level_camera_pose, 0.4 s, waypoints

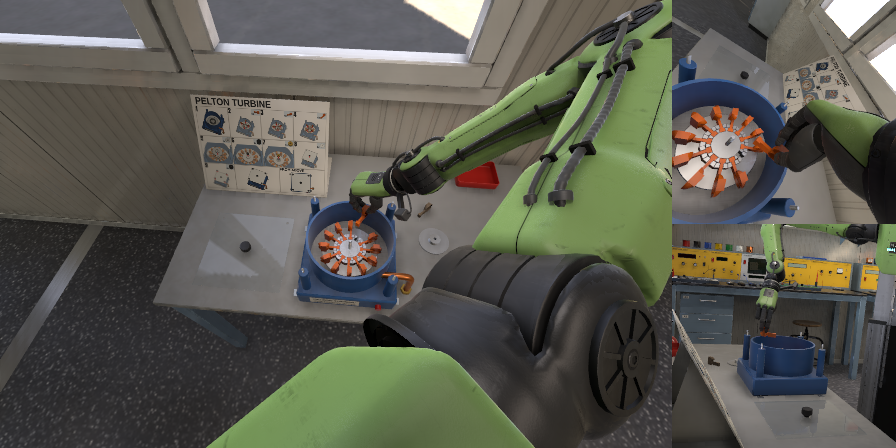R 74 586 423, 6 99 10, -87 0 49, 7, tips 16 37 124, 24 60 125, 6 58 125, -10 44 55. Base. Head -37 57. Camera 781, 0 84 54, 100 0 0
R519647356506599510413500549007t500500500i500500500m500500500r500500500 B500500500 E500500

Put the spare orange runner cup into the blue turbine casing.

R519656356506599510413501549000t501512497i499494498m499494498
